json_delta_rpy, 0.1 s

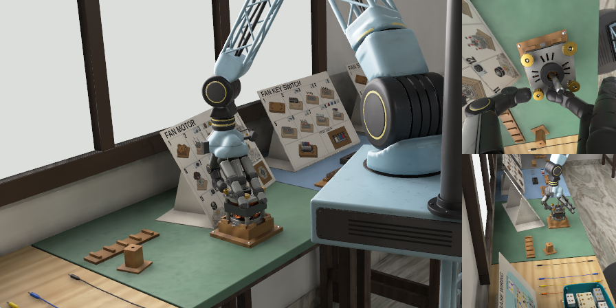R 566 -246 919, 0 0 -100, -83 55 0, 24, tips 0 -25 157, 30 121 161, 0 23 160, -30 124 157. Base. Camera -184 1257 1524, 42 -86 -29, -90 -42 -6

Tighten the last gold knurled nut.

{"arm": {"grip": 0.10, "thumb": {"thumb_x": 0.0, "thumb_y": 2.0, "thumb_z": 0.0}, "middle": {"middle_x": 0.0, "middle_y": -2.0, "middle_z": 0.0}}}
